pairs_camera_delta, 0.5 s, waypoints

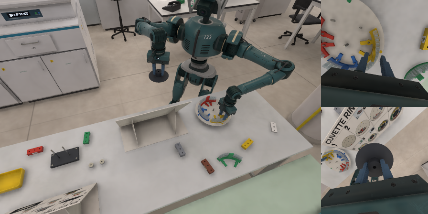R -10 -190 918, 0 65 76, -98 -14 12, 34. L 397 58 1066, -1 65 76, 34 72 -61, 34. Base. Camera 937, 1 -65 -76

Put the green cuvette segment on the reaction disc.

R: position x=+0 y=+0 z=+0 grip=-34 | L: position x=+1 y=+59 z=-84 rotation rx=-0.4 ry=+5.5 rz=+6.2 | base forward=+0 left=+0 turn_left=+0.0
